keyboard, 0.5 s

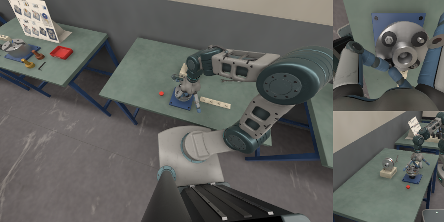R 128 588 375, 0 100 0, 89 0 46, 5, tips 0 -11 124, 124 0 138, 0 13 127, -124 0 138. Base. Camera 684, 0 91 42, 100 0 0

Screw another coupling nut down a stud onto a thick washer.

> r13 e1 z5 thumb 0 -2 4
